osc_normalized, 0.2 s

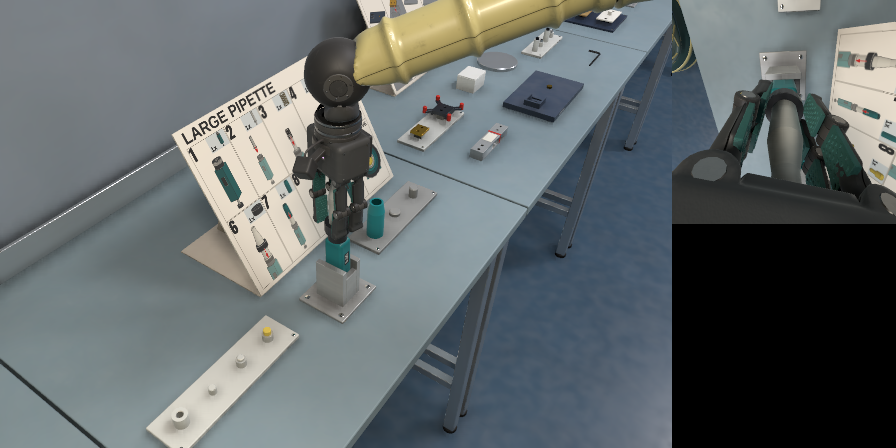R 817 -207 973, 0 0 -100, 94 -34 0, 36. Camera 418 377 1554, 43 -63 -65, -82 -57 0

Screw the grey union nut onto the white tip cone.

[-0.002, -0.002, 0.000, 0.001, 0.001, -0.112, 0.46]
